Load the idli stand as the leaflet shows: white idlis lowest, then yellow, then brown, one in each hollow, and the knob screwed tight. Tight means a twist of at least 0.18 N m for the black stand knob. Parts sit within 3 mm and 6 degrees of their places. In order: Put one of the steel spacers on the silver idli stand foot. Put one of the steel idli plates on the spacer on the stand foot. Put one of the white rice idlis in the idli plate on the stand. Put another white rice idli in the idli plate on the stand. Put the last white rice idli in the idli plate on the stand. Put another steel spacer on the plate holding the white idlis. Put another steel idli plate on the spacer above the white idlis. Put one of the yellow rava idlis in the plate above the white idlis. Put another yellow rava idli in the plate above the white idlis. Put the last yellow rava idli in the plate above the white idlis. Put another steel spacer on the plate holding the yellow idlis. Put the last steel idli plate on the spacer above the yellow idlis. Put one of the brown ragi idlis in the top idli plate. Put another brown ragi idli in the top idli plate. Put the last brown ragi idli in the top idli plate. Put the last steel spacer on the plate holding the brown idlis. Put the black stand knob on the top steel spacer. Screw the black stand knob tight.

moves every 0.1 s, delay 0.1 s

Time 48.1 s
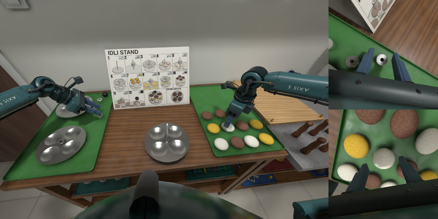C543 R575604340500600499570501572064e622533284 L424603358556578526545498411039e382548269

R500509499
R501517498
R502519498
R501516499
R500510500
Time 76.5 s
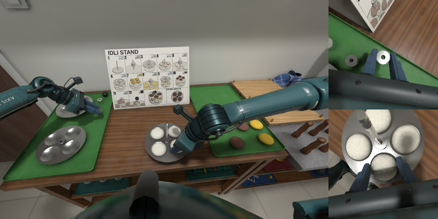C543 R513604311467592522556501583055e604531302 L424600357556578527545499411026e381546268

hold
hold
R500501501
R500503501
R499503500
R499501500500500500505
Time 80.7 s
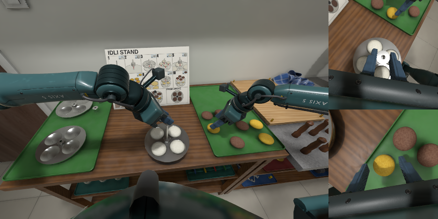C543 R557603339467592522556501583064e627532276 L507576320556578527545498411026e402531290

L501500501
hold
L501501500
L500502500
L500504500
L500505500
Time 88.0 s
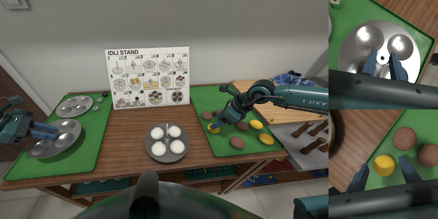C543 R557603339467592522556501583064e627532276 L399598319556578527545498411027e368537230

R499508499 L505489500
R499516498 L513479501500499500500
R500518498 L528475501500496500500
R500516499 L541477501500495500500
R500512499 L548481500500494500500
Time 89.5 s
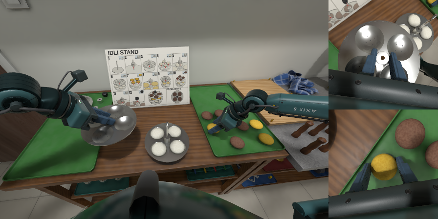C543 R557612339467592522556501583055e626534278 L464575320545579541569499427027e376532260

R500499500 L550487501500493499500e532487549
R500494500 L550487499500493500500e537484548
R500487500 L549489499500493500500e543486545
R500479500e503492495 L549492499500494499500e546489540
R500474501e502492496 L548495500500494499500
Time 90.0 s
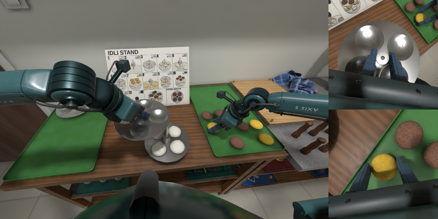C543 R557608339467592522556501583055e627532277 L492569320540579547578498437027e398525286

R500482500e502494496 L537505499500495500500
R500494499 L524515498500497500500
R499499500 L511518499
L502516500
L500510499
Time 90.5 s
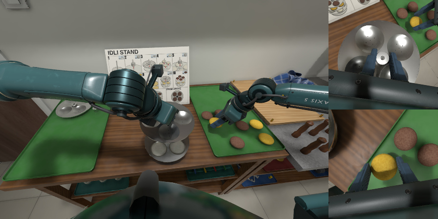C543 R556602339467592521556501583055e627531276 L506574320537579550581498442027e411527295

hold
hold
hold
L500500502500499500500
L500500503
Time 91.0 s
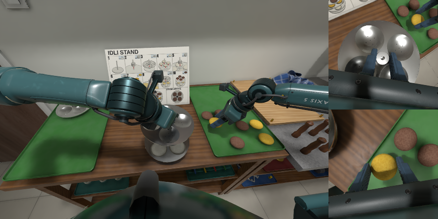C543 R556602339467592521556501583055e627531276 L506576320537579550581498442027e411527295

hold
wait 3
L501500499
L501501499
L500502500
L499504500
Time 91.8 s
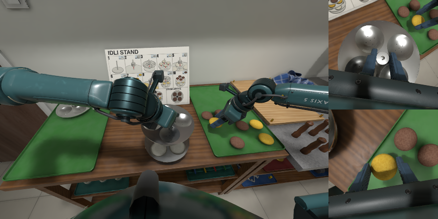C543 R556602339467592521556501583055e627531276 L507576321537579550582498443027e411528295

L500505500
L500504500
L500501500
hold
hold
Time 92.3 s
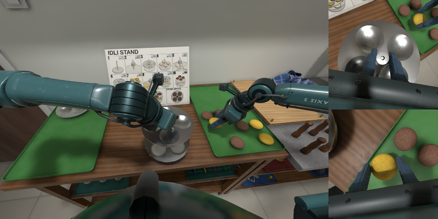C543 R556602339467592521556501583055e627531276 L507578321537579550582498443027e411529295

L500508499
L500518499
L500527499
Re500499500 L501533499e502518501
L501529499e503514501
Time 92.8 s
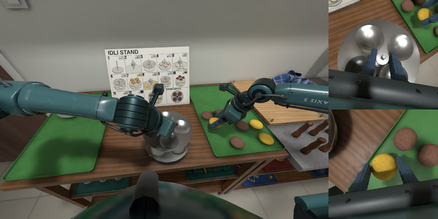C543 R556602339467592521556501583055e627531276 L507587321537578550582498443027e412534296

L501522500
L500514499
L500506500500500500514
L500502500500500500512
hold
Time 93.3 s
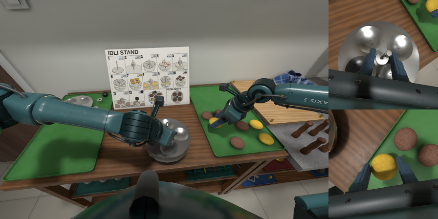C543 R556602339467592522556501583055e627531276 L507596321537578550582498443039e412540296

hold
hold
hold
R495490498 L496491494
R489481495 L490481488
R477479489 L481474487
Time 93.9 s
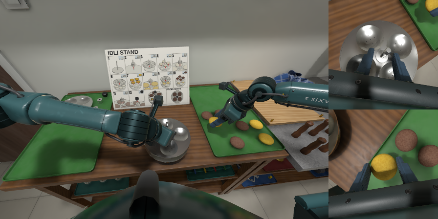C543 R555599338467592522556501583055e627530276 L505593319537579550582498443039e411539295

R466483484 L473473492
R459488482 L464485507e465485477
R456492482 L459499522
R454494482500499501500 L457505530
R455495482 L458506530
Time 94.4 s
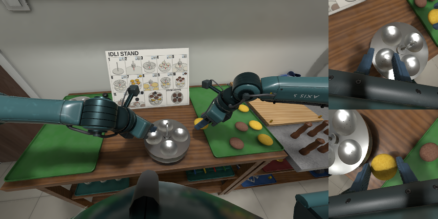C543 R532593328467592521556501583055e619526288 L485587324537579550582498443039e392534282

R458499482 L458506528
R463506484e471497526 L458507527500499500500
R475511490e479500518 L458506528e484499479
R489513495e490504509 L459505529e488497481
R497509498 L458505529
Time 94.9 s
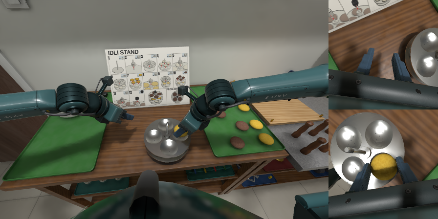C543 R516595321466592521555501583055e607524299 L462589340537578550582498443039e381533269

L457506528
L458507528500499500500
L459506529
L458506529
L457507529
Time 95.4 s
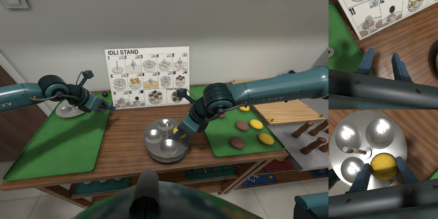C543 R516596321466592521555501583055e606524299 L438593356536579550583497444039e378535265

L457506528501499501500
L458505526
L460508526
L465514524
L476520516e508509511
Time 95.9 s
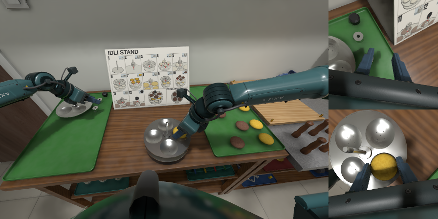C543 R516596321466592521555501583055e607524299 L417597369536578551583498445039e380539267

L487521507
L495513503
hold
L500500500
hold
hold
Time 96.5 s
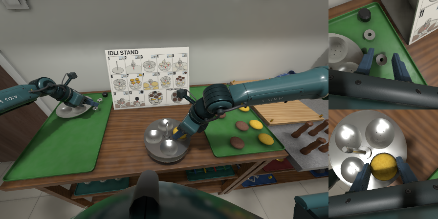C543 R516596321466592521555501583055e606525299 L412604372535578551583499445039e382543270

R500502500
R500503500
R500503499500501500500
R500501499500501500505
hold
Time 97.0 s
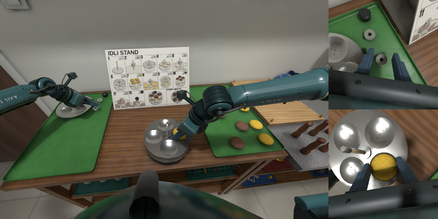C543 R516597321466592522556501583055e606525299 L412604372535578551583499445039e382543270

hold
hold
hold
hold
R502499500
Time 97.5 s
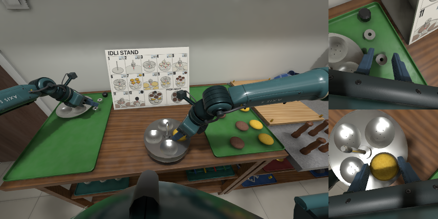C543 R516597321466592522556501583060e606525299 L412604372535578551583499445039e382543270

R510494496
R521488491500501499500
R536488490499504499500
R547491492499507498500
R552498496498510497500
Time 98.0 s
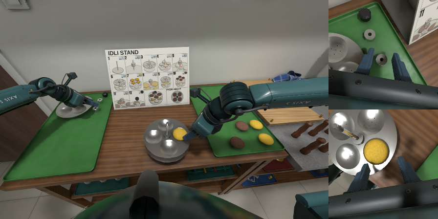C543 R531592317469592523561501579060e620525286 L412604372535578551583499445039e382543270

R554504500497512497504
R555508503497512497500
R554509505497512497500
R553510507497513497500
R552510507497513497500
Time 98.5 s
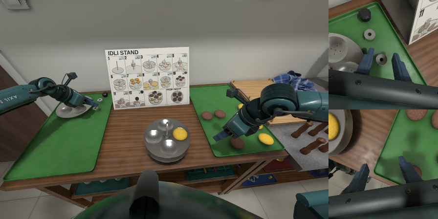C543 R557595319478595524576501565064e631531267 L412604372535578551583499445039e382543270

R553511507497513497500
R554511507497512497500
R554509505497512498500
R554507504497513498500e502508477
R553507504496513498500e501507482
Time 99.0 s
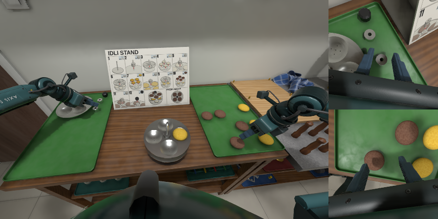C543 R590601323488597522590501543064e636537247 L412604372535578551583499445039e382543270

R551507505496512498500e500506487
R542506504498509498500
R530505502498507499500
R516503501
R505500501500501499500
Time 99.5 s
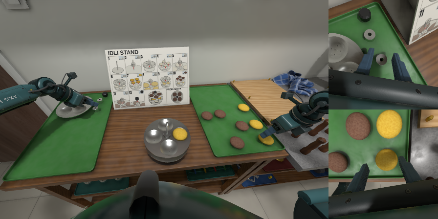C543 R610604324493598519596501528064e636539243 L412604372535578551583499445039e382543270

hold
hold
R500509501
R500518502
R500519502
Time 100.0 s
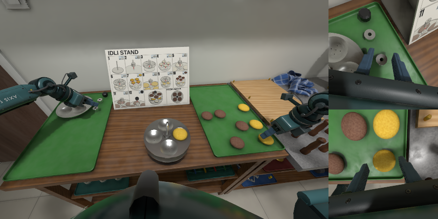C543 R610608325494598519596500528064e636538244 L412604372535578551583499445039e382543270

R500515502
R500510501
R500506500
hold
hold
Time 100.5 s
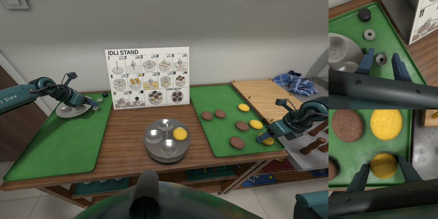C543 R610613325494598519596500528064e636538246 L412604372535578551583499445039e382543270

R500500500500500500489
hold
hold
hold
R500499500
R500494500
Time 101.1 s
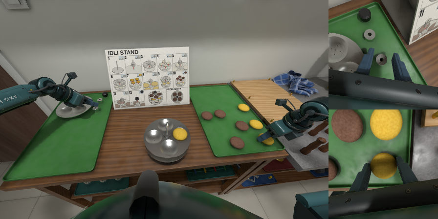C543 R610613325494598519596500528055e636538246 L412604372535578551583499445039e382543270

R499487500
R499478500
R499473500
R499482499
hold
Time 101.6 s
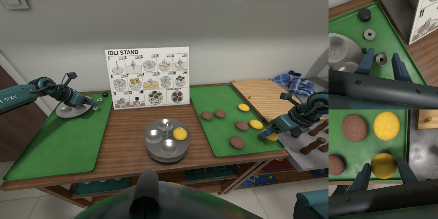C543 R610603325494598519596500528055e636538244 L412604372535578551583499445039e382543270

hold
hold
R488498499
R474496497
R463493494
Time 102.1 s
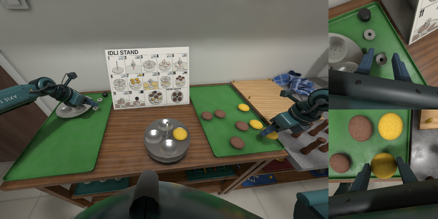C543 R604602325494598519596500528055e636538245 L412604372535578551583499445039e382543270

R455492492
R451491492
R450491492
R449491492
R449491491e491486535 Le500500501
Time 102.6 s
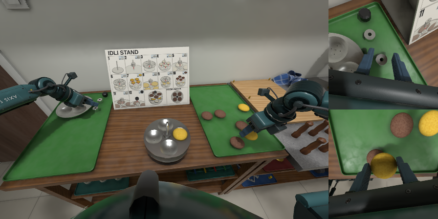C543 R580597320494598519596500528055e635535253 L412604372535578551583499445039e382543270

R449491491
R450490492
R450491492
R450490492e473481545
R450491491e467479545
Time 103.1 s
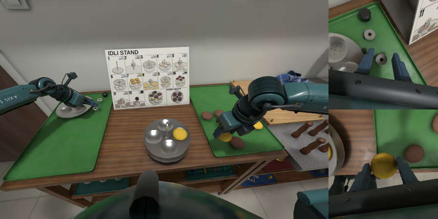C543 R549592315494598519596500528055e623525281 L412604372535578551583499445039e382543270

R450491491e463481543
R449492491e458483541
R450492491
R450493492
R452497492
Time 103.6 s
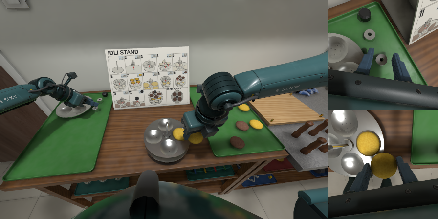C543 R522587310495598519596500528055e598516303 L412604372535578551583499445039e382543270

R457508493
R464520495e458505519
R478524497500500501500
R491520499
R498511500
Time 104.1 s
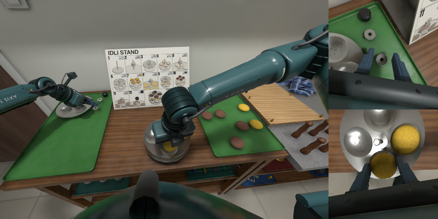C543 R506596307494598519596500528055e580519312 L412604372535578551583499445039e382543270

hold
R500500500
hold
R500500500
R500501499
R500503499
hold
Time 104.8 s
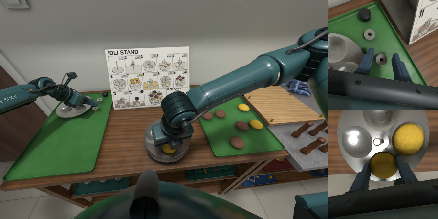C543 R505597307494598519596501528055e579520312 L412604372535578551583499445039e382543270

R499501500500500500505
hold
hold
hold
R501498500
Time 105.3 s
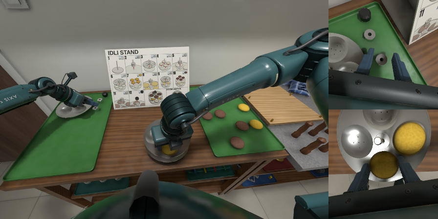C543 R505598307494598519596501528060e579520312 L412604372535578551583499445039e382543270

R504488501
R509479502499499500500
R523477507499495499500
R538482513498492499500
R547492516497492499500
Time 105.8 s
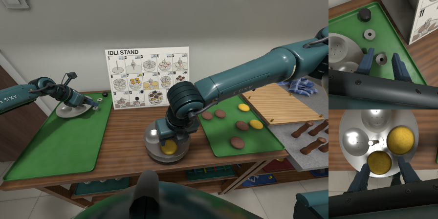C543 R513589309494598518595500533060e593516306 L412604372535578551583499445039e382543270

R549503517497491499504e549508471 L500500500
R549508517497490499500e544510469
R549509517498490498500e539512469
R548509516498491498500e532512470
R548509516498491498500e528511470
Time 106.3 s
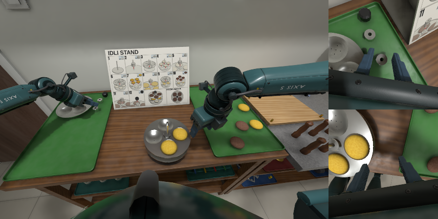C543 R540591319493599511587501549064e617523289 L412604372535578551583499445039e382543270

R549510517498490498500
R549511518498490498500
R549511518498491498500
R549509519498491497500
R549507518498490497500
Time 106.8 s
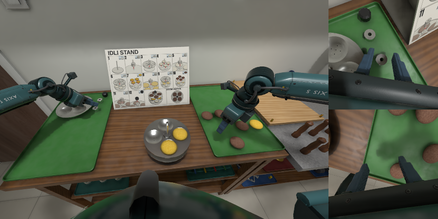C543 R567597328494600506577501563064e627528276 L412604372535578551583499445039e382543270

R549507518498490498500
R550509518498490498500e504501492
R550510517498490497500
R549509517499491497500
R547509516499491497500
